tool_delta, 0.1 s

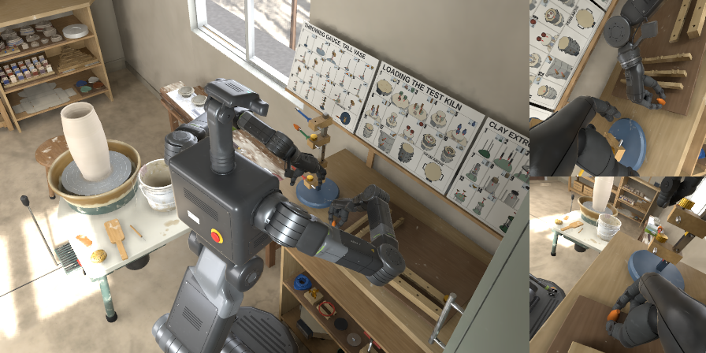R 260 1286 1160, -22 96 -15, -59 -1 80, 5, tips 15 32 124, 15 61 126, 6 45 65, -10 42 58, -21 41 52. L 150 1123 1213, -2 98 19, -99 0 -11, 84, tips 15 4 124, 23 -94 127, 6 -97 125, -10 -40 66, -21 -39 59. Base. Camera 1315, 0 67 74, 100 0 0

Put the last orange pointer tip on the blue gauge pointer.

R500500499500500500503t500498500i500501500m500500500r500500501l500500500 L500500500500500500482t500488500i500506499m500512500r500500500l501501500 B500500500
